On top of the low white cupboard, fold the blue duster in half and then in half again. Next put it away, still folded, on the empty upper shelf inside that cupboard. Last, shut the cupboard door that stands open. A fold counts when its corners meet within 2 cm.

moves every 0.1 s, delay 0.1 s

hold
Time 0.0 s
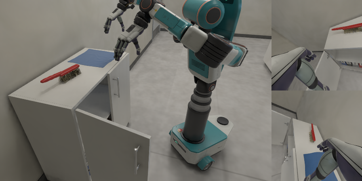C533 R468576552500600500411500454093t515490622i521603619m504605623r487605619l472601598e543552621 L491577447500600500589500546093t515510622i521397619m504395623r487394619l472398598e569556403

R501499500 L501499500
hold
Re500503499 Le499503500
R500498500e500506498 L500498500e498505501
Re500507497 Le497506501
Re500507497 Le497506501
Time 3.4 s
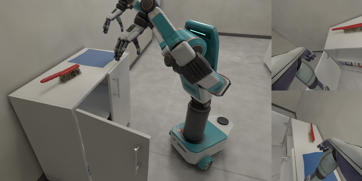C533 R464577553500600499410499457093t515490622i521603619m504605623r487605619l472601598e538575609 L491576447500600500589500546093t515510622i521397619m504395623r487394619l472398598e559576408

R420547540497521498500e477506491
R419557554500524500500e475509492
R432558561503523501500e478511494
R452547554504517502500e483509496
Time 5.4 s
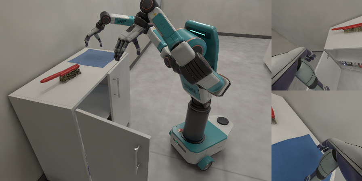C533 R422612585500600500400500501093t515492622i521601620m504603623r488603620l472600599e524581605 L491576447500600500589500546093t515510622i521397619m504395623r487394619l472398598e559576408

R501515500t500511500i500491502m500490500r500489500
R501515500t500511500i500493502m500489500r500489500l501495502
R500514500t500511500i500492501m500489500r500489500l501494502
R500514501t500509500i500492501m500489500r500490500l501492503
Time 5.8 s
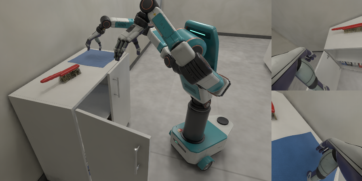C533 R422619585500600500400500501070t515505622i521590622m504590623r488590620l472593603e524585607 L491577447500600500589500546093t515510622i521397619m504395623r487394619l472398598e559576408

R501514500500499500500t500506500i500495500m500495500r500496500l500493502
R501513500t500504500i500496500m500497500r500497500l500494502
R500512500t500498500l500498501
R500512500t500499500i500497500l500499500
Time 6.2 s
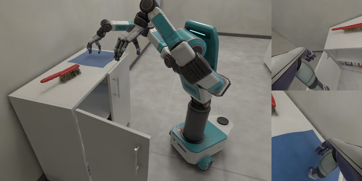C533 R422626585500600500400500500052t515515622i521582623m504580623r488581620l472584606e524588609 L491577447500600500589500546093t515510622i521397619m504395623r487394619l472398598e559576408

R500512500t500501500m500499500l500498500
R501510500t500507499i500496500m500497500
R501509500t500501500i500500499m500499500l500503499
R500508500t500502500i500499500m500499500l500501500
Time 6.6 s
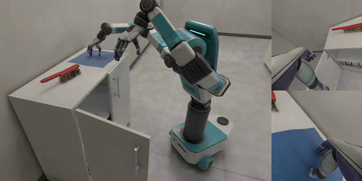C533 R422631585500600500400500500048t515516622i521579623m504579623r488580620l472581606e524590611 L491577447500600500589500546093t515510622i521397619m504395623r487394619l472398598e559576408

R500507500t500499500i500501500m500501500l501497501
R501506500t500499500l500497501
R500507501m500501500
Rm500501500l500501500
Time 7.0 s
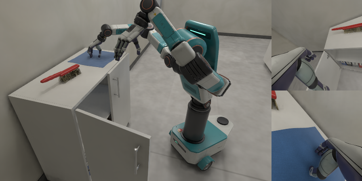C533 R422633585500600500400500500047t515517622i521579623m504578623r488580620l473580607e524591611 L491576447500600500589500546093t515510622i521397619m504395623r487394619l472398598e559576408

Rl500501500
hold
R501506499 L499500502500501500500t500498500i500501501m500502500r500502500l500501501
R505505492t500498501m500502500e504496500 L494504507500505500500t500495500i500504501m500505500r500505500l500503502e501499501
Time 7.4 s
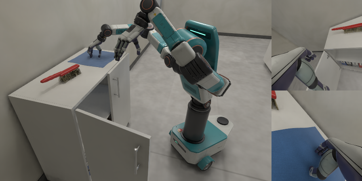C533 R422633585500600500400500500047t515517621i521579623m504578623r488580620l472581607e524591611 L491577447500600500589500545093t515510622i521397619m504395623r487395619l472398598e559576408

R510503484500499500500 L489508514500510500500t500492500i500507502m500508500r500508500l500506503e500498502
R513503478500498500500t502497501 L486511519500514500500t500490500i500509503m500510500r500510500l500507504e495504502
R513503475500498500500 L484513523500517500500t500489500m500511500r500510500l501508504e489508504
R513503474500498500500t503497501m500499500 L482515524500518500500t500489500i500506502m500511500r500511500l501507503
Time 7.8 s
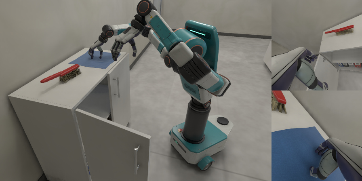C533 R426633577500600500400500499048t513517622i521579623m504580623r488580620l472581607e526589611 L486580453500600500596500530080t515500622i521405622m504405623r488405620l472405602e558577409

R513503474500498500500 L481514524500518500500t500489500i500507501m500511500r500511500l500507503
R513503475499498500500t504497501 L482514524500518501500t500491500i500509501m500511500r500511500l500508503
R514503475499498500500 L482515524501518501500t500494500m500505500r500504500l500504501
R515503476500498500500 L482515524501518500500t500496500i500506500m500504500r500504500l500505501
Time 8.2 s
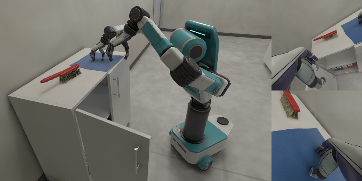C533 R431633566500600500400500495048t514516622i521579623m504579623r488580620l472581607e527586610 L478587464500600500600500502056t515487622i521414623m504419623r488418620l472415606e551582412

R515503478500498500500 L482515524500518500500t500501500i500504500r500502500l500503501
R517503479500498500500 L482514525500518501500t500501500i500504500
R519503480500498500500t503498501 L481515525500518500500t500499500
R520503482 L480518527500518500500t500494499i500504500m500502500e484512518
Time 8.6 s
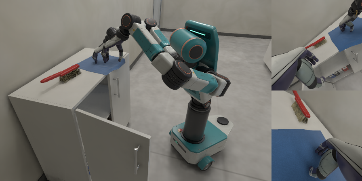C533 R438633556500600501400500492048t515516622i521579623m504579623r488580620l472581607e528583609 L470594475500600500597500474051t515486622i521420623m504421623r488420620l472419606e544588418

R520503485499499500500 L480520530500517500500t500499500i500501500m500500499e486510520
R522504486e509496502 L481521531500514501500t500497500i500501500m500501500e485511522
R522504487500499500500t502497500e506497501 L482522532501511501500t500501500i500499500m500499500e489506521
R522504488t501496500e508496502 L484522531501508500500e494497520
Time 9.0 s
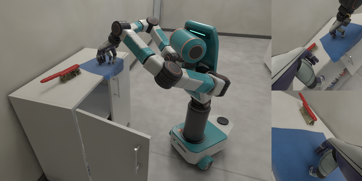C533 R446633549500600500400500491047t516517622i521579623m504579623r488580620l472581607e531581609 L462603489500600500587500451046t515483622i521422623m504422623r488421620l472419607e537593427

R520504490500499500500t501495500e508496501 L485522529500505500500e495494521
R513503494 L486522528e496495521
L487521527e497495521
Rt500501500i500498500m500499500r500497500l500497501 L488521527e497496522
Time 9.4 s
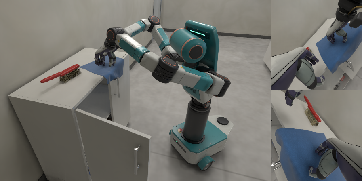C533 R453633546499600500401499489048t516516621i521579623m504579623r488580620l472581607e534579609 L455613502501600500584499446047t515484622i521421623m504421623r488421620l472419607e534591437

R501503500t499508499i500494500m500498500r500494500l500494501 L488521526e495501524
Rt500514498i500491500m500496500l500495501 L489519524e495506522
Rt500514498m500495500r500495500l500496501 L491517521
Rt500507499i500495499r500496500l500496500 L495509512
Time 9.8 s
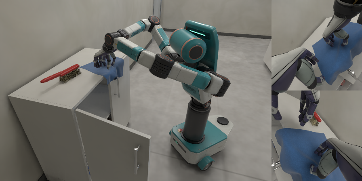C533 R453633546499600500401499489035t516525620i521572623m504577623r488575620l472576607e534579609 L450622513501600500584499446047t515484622i521421623m504421623r488421620l472419607e532592448

Rt500501501m500495500r500494500l500494500
Rt499498501i500498500m500496500r500494500l500495500
Rt499497501i500500501
Rr500497500l500497500
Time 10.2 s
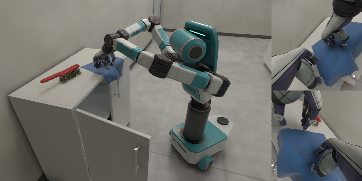C533 R453633546499600500401499489026t516529620i521569622m504572622r488568620l472570608e534579609 L449623515500600500584500446047t515484622i521421623m504421623r488421620l472419607e531593451

Rm500498500r500498500
Rt500498501r500498500l500497500
Rt500498501r500498500
hold
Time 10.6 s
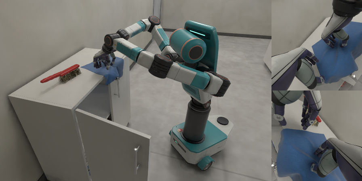C533 R453633546499600500401499489027t515528621i521568623m504570622r488565620l472567608e534579609 L449623515500600500584500446047t515484622i521421623m504421623r488421620l472419607e531593451

Ri500499500 L500500500
Rr500499500l500499500
Rm500499501
hold
Rm500499500
Rm500498500r500499500l500499500
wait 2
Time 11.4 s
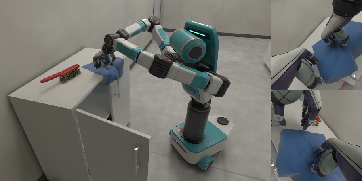C533 R453633546499600500401499489026t515527621i521567623m504569623r488563620l472564608e534579609 L449624515500600500584500446047t515484622i521421623m504421623r488421620l472419607e531593451

hold
Rt500499501
hold
Ri500499500
Rr500499500
Rm500499500l500499500
Rt500499501 L499500501501501501500
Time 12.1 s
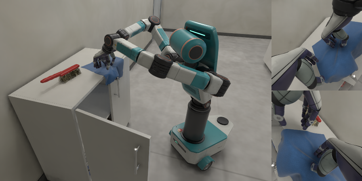C533 R453633546499600500401499489024t515528621i521567623m504568623r488562620l472564608e534579609 L449623515500600500584500446047t515484622i521421623m504421623r488421620l472419607e531593451

L496501503503501505500
Ri500499500 L491502505505500508500
Rm500499500r500499500 L487503507507499511500
Rt500499500l501499500 L485504509508500513500
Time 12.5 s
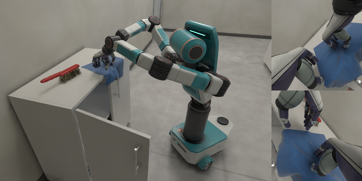C533 R453633546499600500401499489023t515528622i521566623m504567623r488561620l472563608e534579609 L446624517491599506584510446047t515484622i521421623m504421623r488421620l472419607e531594448

Rt499500500i500499500 L485504509508500514500
Rm500499500r500499500 L486504509508500513500
L488505508508500511500
L490505506506500509500e499505496
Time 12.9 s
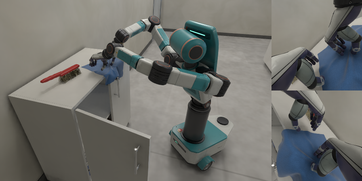C533 R453633546499600500401499489022t515528621i521565623m504566623r488560620l473562608e534579609 L439626521472594517579533449047t515484622i521421623m504421623r488421620l472419607e530598444

L494507504503500505500
Rl500499500 L497508502502500502500
L498510501
R500503501t500501500 L498507501
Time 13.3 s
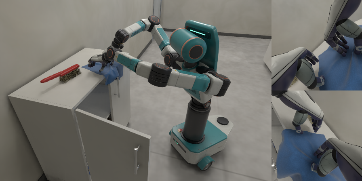C533 R453633546499600500401499489022t515529621i521565623m504566623r488560620l473562608e534579609 L436629523466591522577540451047t515484622i521421623m504421623r488421620l472419607e530601443

R498503502500498500500i500499500 L499503501
R495503502500496499500m500499500 L498503500
R492503502500494499500 L497502500
R489503503500493500500r500499500 L496502500t499503501
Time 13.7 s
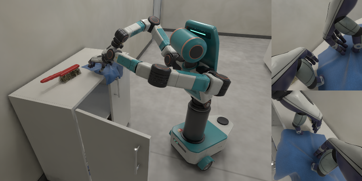C533 R452633547500600500401500485020t515529621i521564623m504564622r488560620l473561608e534580610 L436630523466591522577541451045t516482621i521421623m504421623r488421620l472419607e529602443

R488503504500493500500 L496502501
R489503506500492500500 L497502504t499504501
R489503505500491500500 L496502504t499504501
R488503504500492500500 L496502503t499504501
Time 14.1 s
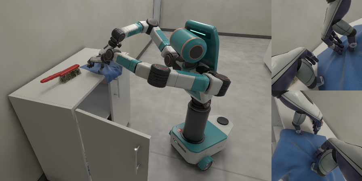C533 R447633548500600500403500474020t515529621i521564623m504564622r488559620l473561608e531584611 L435630524466591522577541451046t515482622i521421623m504421623r488421620l472419607e529603445

R489503503500492500500 L496502501t500504501
R490503503500493500500 L497503501t500504501
R492503503500495500500 L497503502t500504500
R494503502500496500500 Lt500504500
